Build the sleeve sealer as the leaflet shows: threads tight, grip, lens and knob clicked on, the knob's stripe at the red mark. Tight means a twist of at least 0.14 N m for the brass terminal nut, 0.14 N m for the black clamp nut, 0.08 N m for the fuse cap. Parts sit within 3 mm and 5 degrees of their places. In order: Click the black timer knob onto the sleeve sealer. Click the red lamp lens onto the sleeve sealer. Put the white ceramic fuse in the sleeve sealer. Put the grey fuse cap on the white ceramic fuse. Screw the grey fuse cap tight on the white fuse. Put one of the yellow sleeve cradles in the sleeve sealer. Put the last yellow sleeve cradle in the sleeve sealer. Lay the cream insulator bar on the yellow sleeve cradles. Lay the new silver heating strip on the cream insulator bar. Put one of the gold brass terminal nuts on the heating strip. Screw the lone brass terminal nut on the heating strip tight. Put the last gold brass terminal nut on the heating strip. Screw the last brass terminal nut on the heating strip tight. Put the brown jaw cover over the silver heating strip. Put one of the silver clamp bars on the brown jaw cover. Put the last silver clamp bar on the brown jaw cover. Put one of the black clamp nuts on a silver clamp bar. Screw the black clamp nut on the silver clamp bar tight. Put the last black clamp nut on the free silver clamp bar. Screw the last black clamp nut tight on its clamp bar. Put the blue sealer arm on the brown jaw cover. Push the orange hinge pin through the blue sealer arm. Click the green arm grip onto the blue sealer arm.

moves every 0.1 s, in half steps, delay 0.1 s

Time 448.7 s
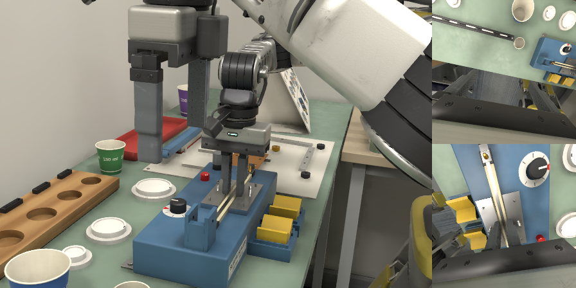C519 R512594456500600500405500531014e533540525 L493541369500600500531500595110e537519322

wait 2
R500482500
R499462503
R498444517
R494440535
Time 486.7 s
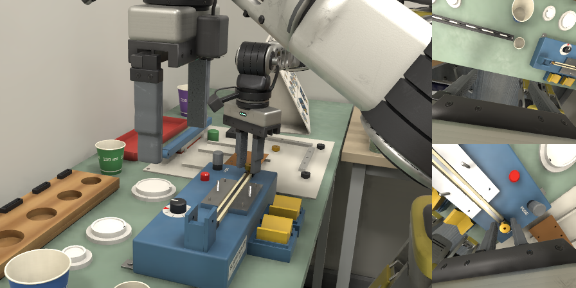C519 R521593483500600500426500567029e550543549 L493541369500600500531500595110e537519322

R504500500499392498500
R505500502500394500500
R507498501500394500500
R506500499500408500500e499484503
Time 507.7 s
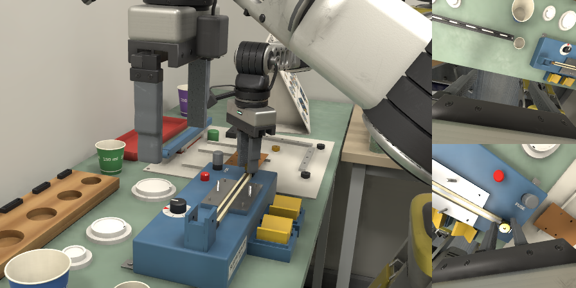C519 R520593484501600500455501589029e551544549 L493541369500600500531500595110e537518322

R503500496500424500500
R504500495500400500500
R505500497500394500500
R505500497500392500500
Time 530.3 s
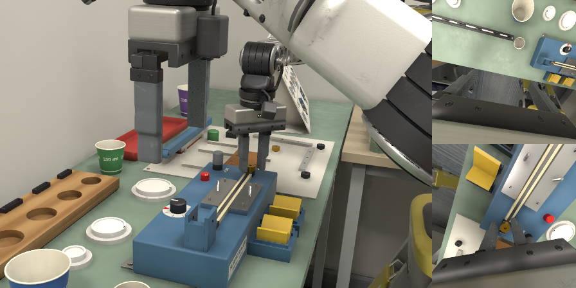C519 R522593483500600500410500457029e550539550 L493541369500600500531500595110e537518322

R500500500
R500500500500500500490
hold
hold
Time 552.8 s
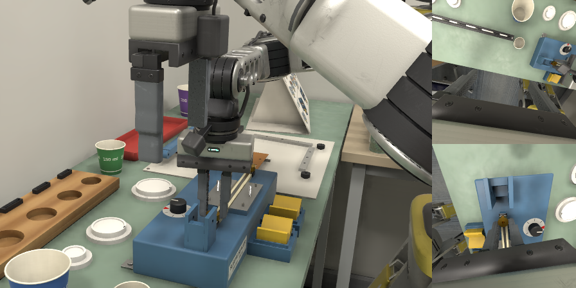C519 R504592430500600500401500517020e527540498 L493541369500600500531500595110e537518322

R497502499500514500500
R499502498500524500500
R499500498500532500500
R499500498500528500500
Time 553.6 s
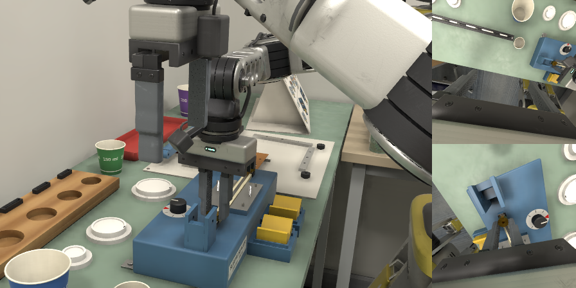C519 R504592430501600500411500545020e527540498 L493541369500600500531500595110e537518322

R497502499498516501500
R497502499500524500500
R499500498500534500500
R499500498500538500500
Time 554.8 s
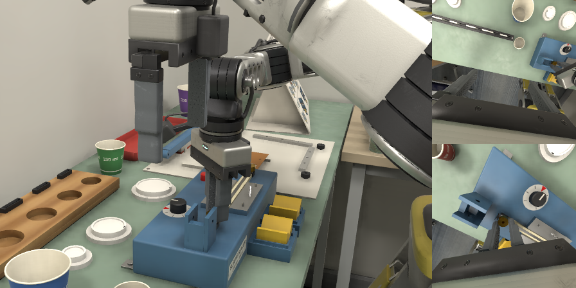C519 R505592429500600500455500589020e528544498 L493541369500600500531500595110e537518322

R498502501500500500515
R498502501500500500509
hold
R500500500
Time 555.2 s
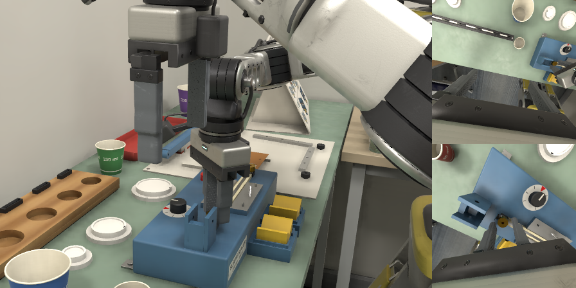C519 R505592429500600500455500589029e528544498 L493541369500600500531500595110e537519322

hold
hold
R500500500500492500500
R498502501500456500500
R497506504500418500500
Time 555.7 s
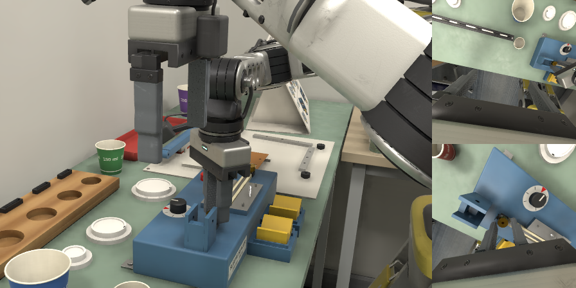C519 R505592429500600500449500586029e528543498 L493541369500600500531500595110e537519322

R496504505500398500500
R493500504500394500500
R495500503500392500500
R494500501500392500500
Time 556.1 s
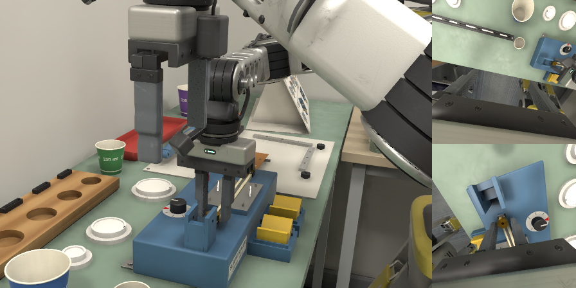C519 R503593430500600500402500520029e527540498 L493541369500600500531500595110e537519322

R495500498499392498500
R495500498499400498500
R497500499500438500500
R500500500500476500500
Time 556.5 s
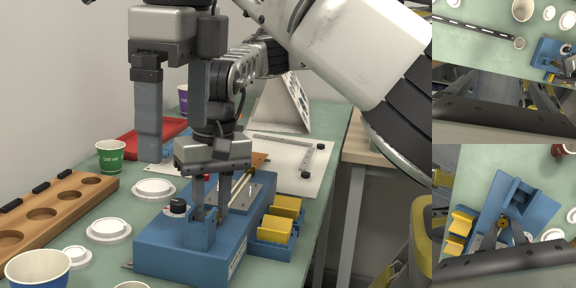C519 R502593430501600500410501456029e526538498 L493541369500600500531500595110e537519322

hold
hold
R500500500500502500489
hold
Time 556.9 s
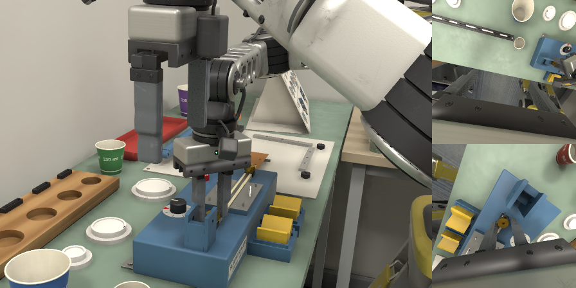C519 R502593430501600500411501454021e526538498 L493541369500600500531500595110e537519322

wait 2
R500500500500500500497
hold
R500500500500504500500
R502500499500528500500e503510501
R503500501500556500500
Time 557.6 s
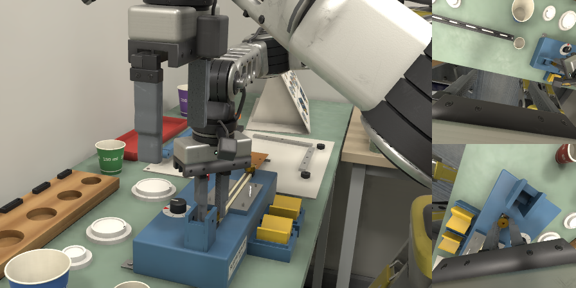C519 R503593430501600500408501462021e527538498 L493541369500600500531500595110e537518322

R504500500500570500500
R503500501500572500500
R504500500500570500500
R504500498500570500500
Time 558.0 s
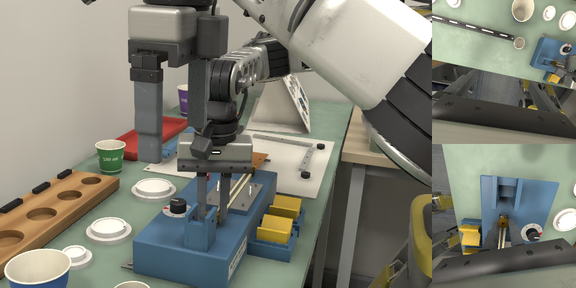C519 R504593430501600500401501512021e527540498 L493541369500600500531500595110e537518322

R504500498500572500500
R503500496500572500500
R503500496500570500500
R503500496500570500500e504516498
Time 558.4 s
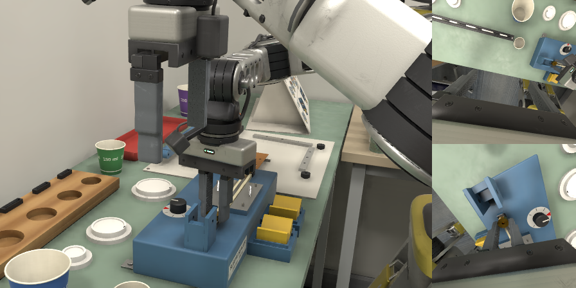C519 R504593430501600500417501555021e527541498 L493541369500600500531500595110e537518322

R501500497500572500500
R501500497500566500500
R502500499501542502500
R500500500
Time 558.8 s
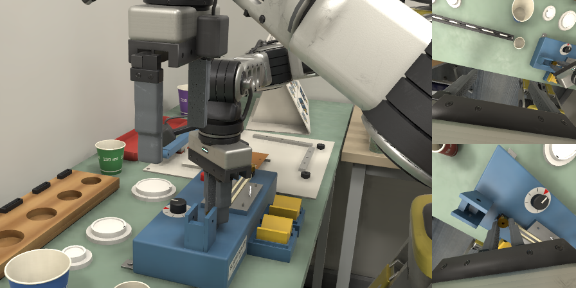C519 R505593429501600499452501588021e528544498 L493541369500600500531500595110e537518322

R500500500500502500500
hold
R500500500500500500508
hold
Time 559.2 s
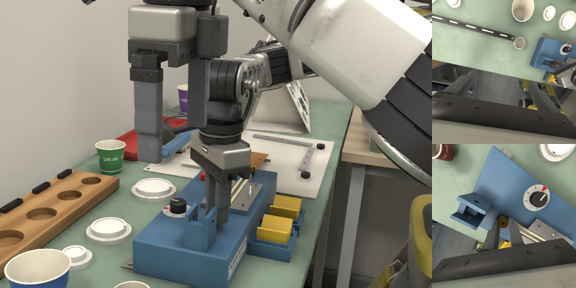C519 R505593429500600499454501589022e528544498 L493541369500600500531500595110e537518322

hold
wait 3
R498500501500494500500
R499500503500456500500
R497500504500416500500
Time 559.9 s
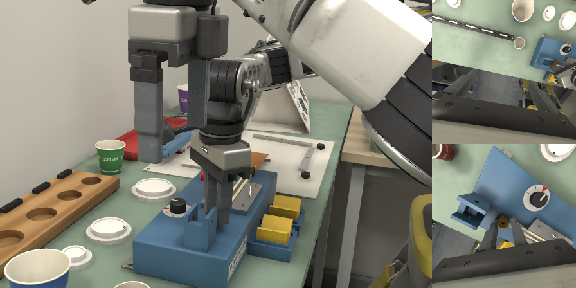C519 R505593429500600499453501588029e528544498 L493541369500600500531500595110e537518322

R497500504500398500500
R495500503500394500500
R495500503500392500500
R494500501500392500500
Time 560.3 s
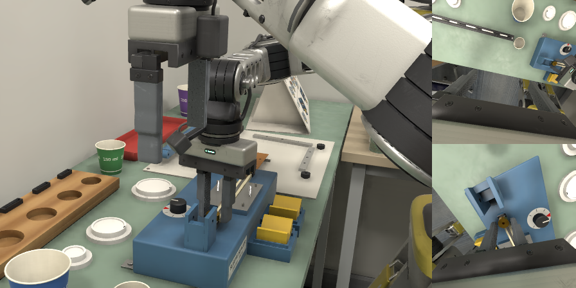C519 R504593430500600500408500539029e527541498 L493541369500600500531500595110e537518322

R494500501500394500500
R496500500500400500500
R497500499500436500500
hold
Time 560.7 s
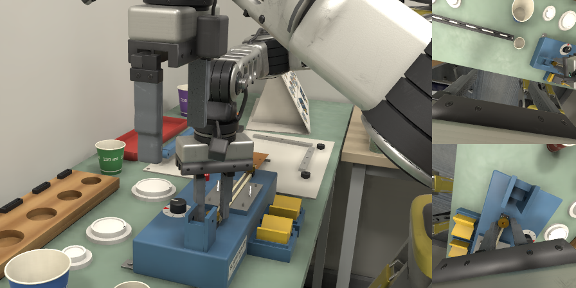C519 R503593430500600500407500464029e527538498 L493541369500600500531500595110e537518322

hold
hold
R500500500500500500490
hold
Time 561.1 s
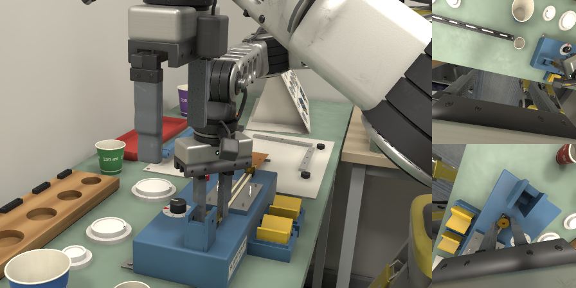C519 R503593430500600500411500454023e527537498 L493541369500600500531500595110e537518322

hold
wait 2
R503500501500500500497
R503500501500516500500e502510499
R503500501501544497500
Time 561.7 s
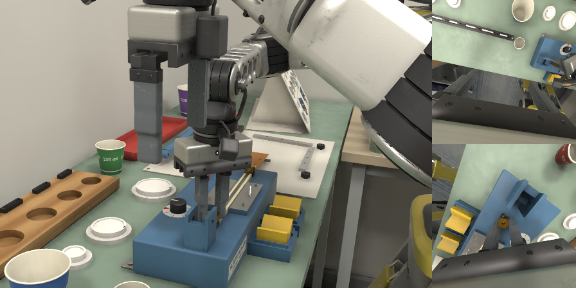C519 R503593430500600500411500454021e527537498 L493541369500600500531500595110e537518322

R504500500499564498500
R504500500500570500500
R504500500500570500500
R504500500500572500500
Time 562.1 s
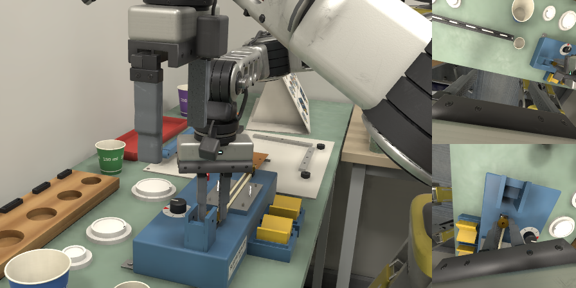C519 R503593430501600500400501493021e527540498 L493541369500600500531500595110e537518322

R504500500500572500500
R504500500500570500500
R504500500500570500500
R504500498500572500500
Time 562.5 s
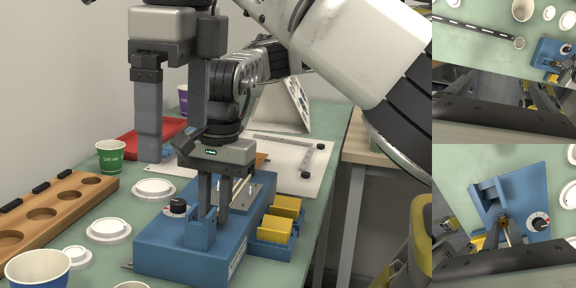C519 R504593430500600500410500543021e527541498 L493541369500600500531500595110e537518322

R504500498500572500500
R504500498500570500500e503516496
R502500499500556500500
R500500500500528500500
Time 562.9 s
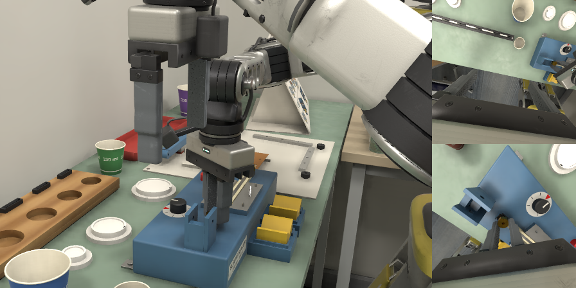C519 R505593429500600499444501583021e528543498 L493541369500600500531500595110e537518322

hold
hold
R501500502500500500508
hold
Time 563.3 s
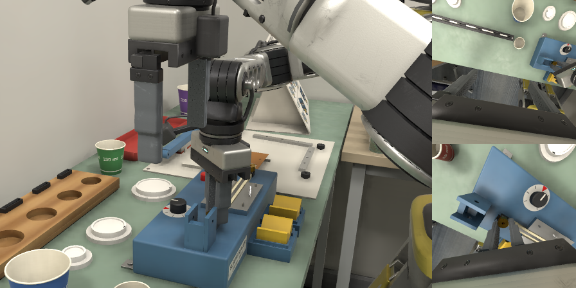C519 R505593429500600499454501589021e528544498 L493541369500600500531500595110e537518322

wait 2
R499500498
hold
R500500500500492500500
R498500501500456500500
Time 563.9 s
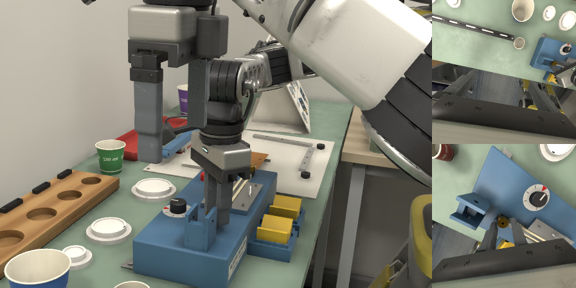C519 R505593429500600499455501589029e528544498 L493541369500600500531500595110e537518322

R496500505500418500500
R494500506500398500500
R493500504500394500500
R494498501500392500500
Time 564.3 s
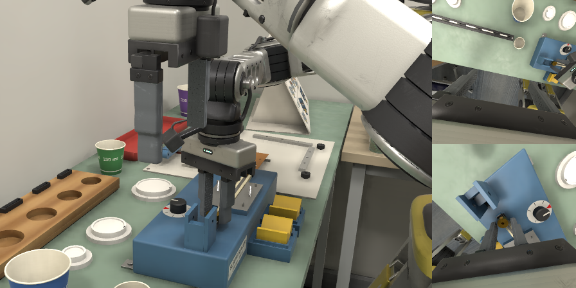C519 R504593430500600499417501556029e527542499 L493541369500600500531500595110e537518322

R496498500500392500500
R495498498500392500500
R496500497500400500500
R497500499500438500500
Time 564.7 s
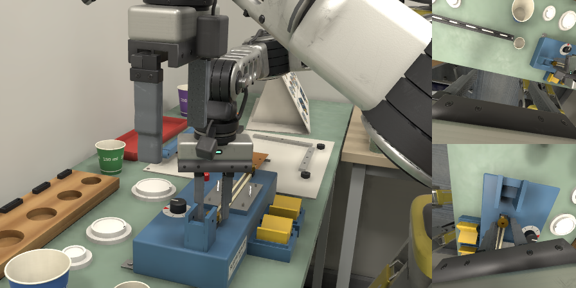C519 R503593430501600500402501481029e527538498 L493541369500600500531500595110e537518322

R500500500500476500500
R500500500
hold
R500500500500502500490
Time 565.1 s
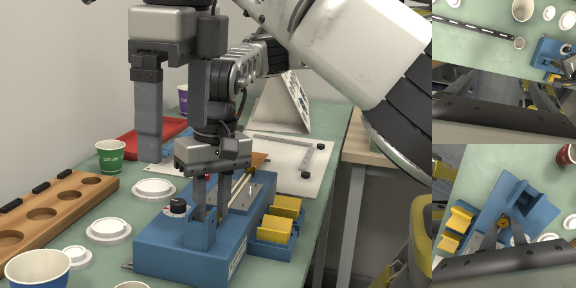C519 R503593430500600500411500454029e526537498 L493541369500600500531500595110e537518322

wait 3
R500500500500500500497
hold
R500500500500504500500
R503500501500528500500
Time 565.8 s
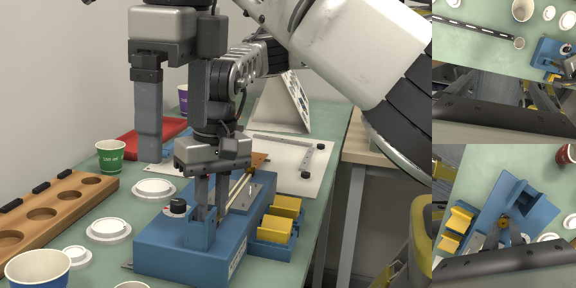C519 R502593430500600500411500455021e526537498 L493541369500600500531500595110e537518322

R503500501500556500500e503512501
R504500500500570500500e503516501
R504500500500572500500
R504500500500570500500
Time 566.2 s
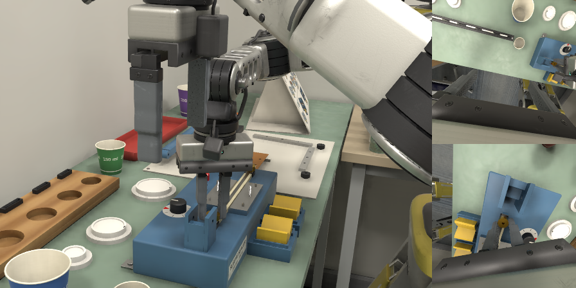C519 R503593430500600500401500487021e527539498 L493541369500600500531500595110e537518322

R504500500500570500500
R504500500500570500500
R504500500500572500500
R504500498500572500500
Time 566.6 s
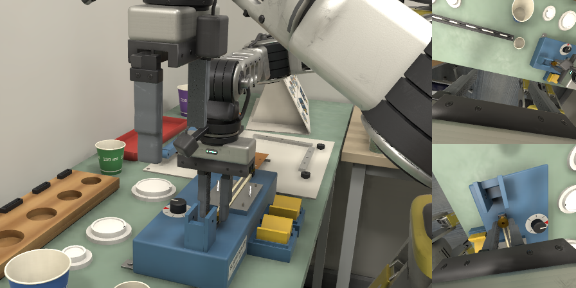C519 R504593430500600500410500543021e527541498 L493541369500600500531500595110e537518322

R504500498500572500500
R503500496500570500500
R503500496500566500500
R502500499500542500500
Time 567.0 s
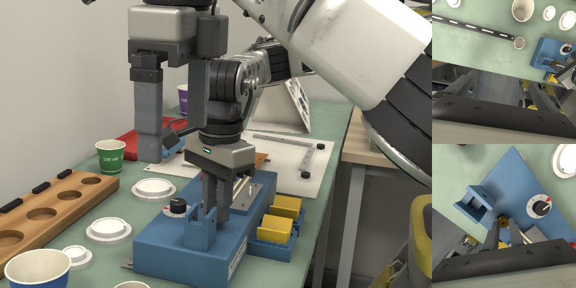C519 R505593429500600500444500583021e528543498 L493541369500600500531500595110e537518322

R500500500500516500500
hold
hold
R500500500500500500508
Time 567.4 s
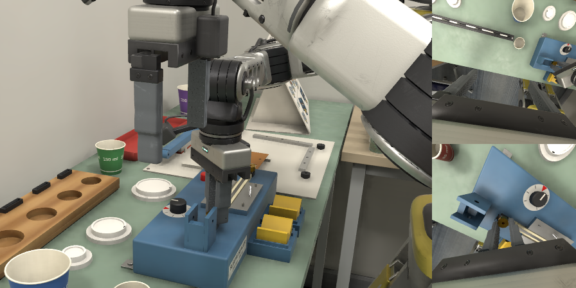C519 R505593429500600499455501589021e528543498 L493541369500600500531500595110e537518322

hold
hold
hold
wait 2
R500500500500492500500
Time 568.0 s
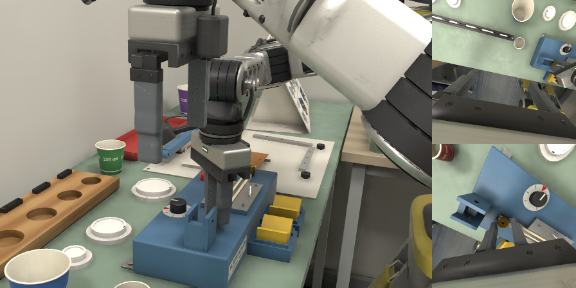C519 R505593429500600499455501589029e528543498 L493541369500600500531500595110e537518322

R499500503500456500500
R498500505500416500500e499494503
R496500505500398500500e499492503
R495500503500394500500e498490501
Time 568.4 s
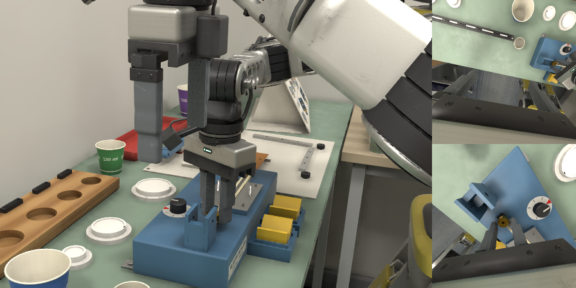C519 R505593430500600500423501564029e527542498 L493541369500600500531500595110e537518322

R492500502500392500500
R494500501500392500500
R493500499500394500500
R495500498500400500500
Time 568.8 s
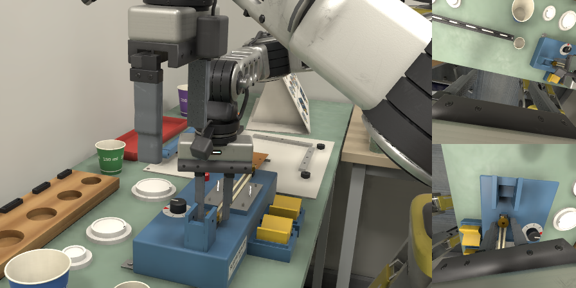C519 R503593430500600500400500491029e527540498 L493541369500600500531500595110e537518322

R497500499500436500500
R498500501500476500500
hold
hold
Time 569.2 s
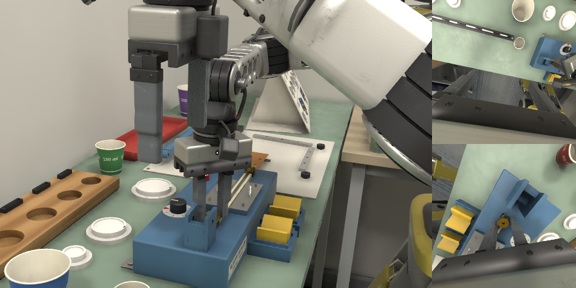C519 R503593430501600500411501454029e527538498 L493541369500600500531500595110e537518322

R500500500500500500490
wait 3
R500500500500500500497
hold
R500500500500506500500
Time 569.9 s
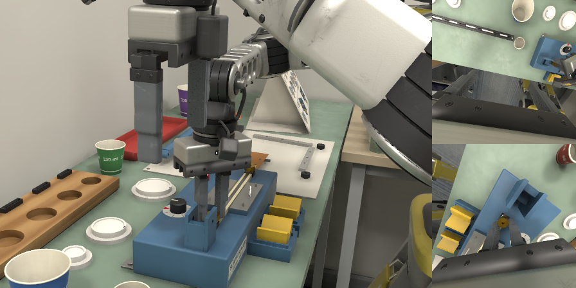C519 R502593430501600500411501454021e527538498 L493541369500600500531500595110e537518322

R503500501500530500500
R504500500500556500500
R504500500500568500500
R504500500500570500500
